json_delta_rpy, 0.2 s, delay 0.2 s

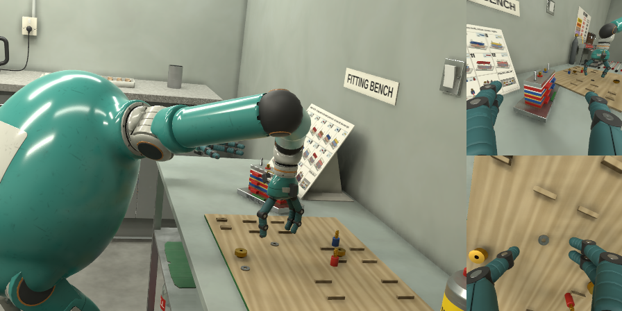R 371 -401 54, 0 0 -100, 98 -17 0, 78, tips 0 -48 146, 12 47 146, -12 47 146. L 621 19 129, 18 -98 -9, -98 -18 0, 126, tips 0 75 145, 12 -74 147, -12 -74 147. Base. Camera -782 -1230 583, 73 64 -24, 67 -73 11

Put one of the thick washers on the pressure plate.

{"right": {"grip": 0.77, "thumb": {"thumb_x": 0.0, "thumb_y": -11.7, "thumb_z": 1.6}, "index": {"index_x": 0.0, "index_y": 10.2, "index_z": 1.6}, "middle": {"middle_x": 0.0, "middle_y": 10.5, "middle_z": 2.1}}}
